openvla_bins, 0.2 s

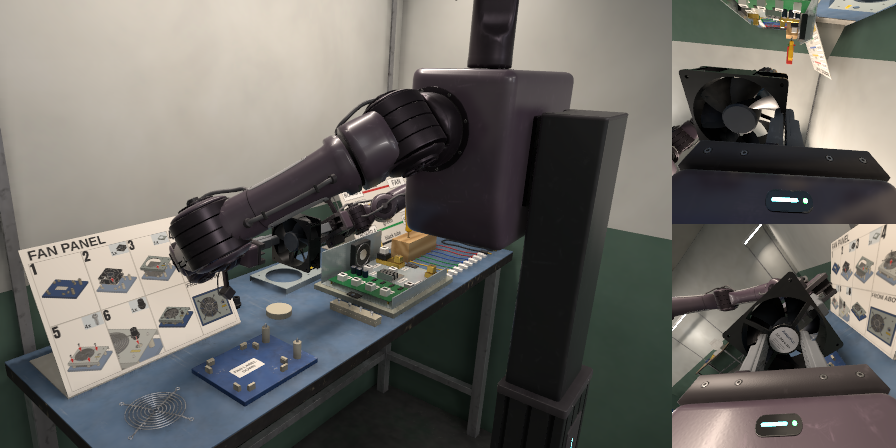R -76 32 1201, -64 21 -74, -65 38 66, 44. L -150 37 1207, 64 -21 74, -77 -21 61, 2. Base. Camera 622, 3 -96 -29

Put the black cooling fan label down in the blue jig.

128 128 128 128 128 128 140 128 128 128 128 128 128 0 128 128 128
